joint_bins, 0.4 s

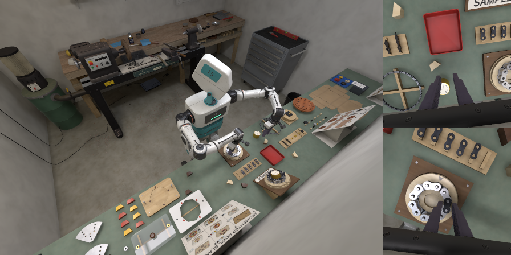R joints 97 13 -93 103 96 -87 74, 374 9 932, 0 0 -100, 28 -96 0, 26. L joints 101 63 -85 107 100 -102 46, 423 314 1007, 0 0 -100, 1 -100 0, 32. Torso joints 344. Base. Camera 757 -598 2095, -52 32 -79, 54 84 -1

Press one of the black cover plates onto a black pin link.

128 129 128 130 127 129 129 22 128 128 128 128 128 128 128 64 128 128 128 128
